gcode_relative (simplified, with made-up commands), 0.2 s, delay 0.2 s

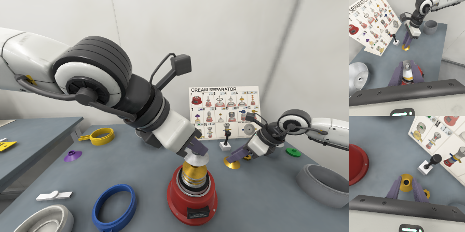R 516 -279 811, 35 29 -89, 64 -77 0, 37. L 391 -77 996, 33 -58 -74, -87 -50 0, 26. Base. Camera 161 -5 1207, 89 -5 -46, -5 -100 0

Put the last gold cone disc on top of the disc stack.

T1 G91 G1 X0.0 Y0.0 Z0.0 A0.0 B0.0 C0.0 S17.7
T2 G91 G1 X-0.4 Y0.2 Z-12.4 A0.0 B0.0 C0.0 S15.8
